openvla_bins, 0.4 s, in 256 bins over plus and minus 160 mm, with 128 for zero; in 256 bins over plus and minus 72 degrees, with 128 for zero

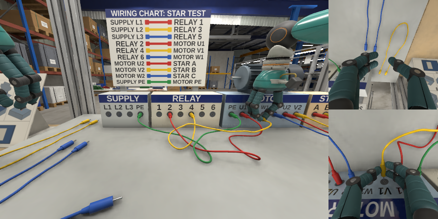R 332 21 400, 2 95 32, -100 1 0, 6, tips 0 -12 145, 12 12 147, -12 12 146. L -307 -20 241, 1 89 46, -100 1 0, 22, tips 0 20 145, 12 -19 147, -12 -19 146. Base. Head 0 15. Camera 185, 0 -97 -26

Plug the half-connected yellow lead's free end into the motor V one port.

128 126 134 128 128 128 0 128 128 128 128 128 128 128 128 128 128 128 128 128 128 128 46 128 128 128 128 128 128 128 128 128 128 128 128 128 128
